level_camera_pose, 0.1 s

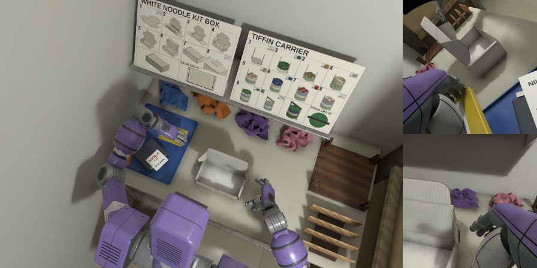R 213 1373 310, -45 86 23, 46 0 89, 96, tips 15 -10 124, 21 103 125, 4 104 125, -12 104 122. L -149 1425 582, 6 99 14, -92 0 38, 96, tips 15 19 119, 21 -112 121, 4 -111 123, -12 -110 120. Base. Camera 2332, 0 92 39, 100 1 0
R553843327455586523546500589096t500500500i500500500m500500500r500500500 L463856395506599514408500538096t500500500i500500500m500500500r500500500 B500500500

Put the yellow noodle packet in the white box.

Rt500501500 L461855382505599515404500529096t498493502i500509503m500505501r500503501
